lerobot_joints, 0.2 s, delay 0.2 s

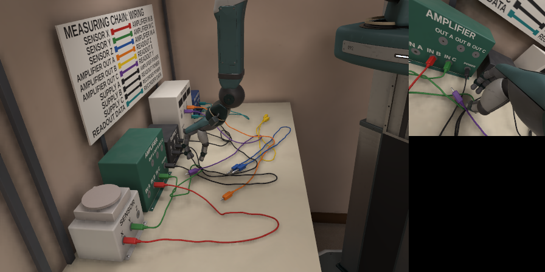R joints 42 71 106 -36 19, 457 -321 71, 17 11 -98, 54 -84 0, 27, tips 15 26 124, 24 68 126, 7 68 125. Torso joints 849. Base. Camera 751 503 567, -34 -83 -44, -91 41 -9
{"j1.pos": 41.8, "j2.pos": 71.3, "j3.pos": 106.4, "j4.pos": -36.1, "j5.pos": 19.2, "grip.pos": 28, "thumb_x.pos": 14.9, "thumb_y.pos": 25.5, "thumb_z.pos": 124.4, "index_x.pos": 24.2, "index_y.pos": 67.6, "index_z.pos": 125.7, "middle_x.pos": 6.5, "middle_y.pos": 67.8, "middle_z.pos": 125.3, "t1.pos": 848.5, "forward.pos": 0.0, "left.pos": 0.0, "turn_left.pos": 0.0}

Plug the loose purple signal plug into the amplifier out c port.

{"j1.pos": 40.4, "j2.pos": 73.0, "j3.pos": 104.8, "j4.pos": -36.8, "j5.pos": 19.7, "grip.pos": 31, "thumb_x.pos": 14.9, "thumb_y.pos": 24.5, "thumb_z.pos": 124.4, "index_x.pos": 24.2, "index_y.pos": 69.6, "index_z.pos": 125.8, "middle_x.pos": 6.5, "middle_y.pos": 69.8, "middle_z.pos": 125.3, "t1.pos": 848.5, "forward.pos": 0.0, "left.pos": 0.0, "turn_left.pos": 0.0}
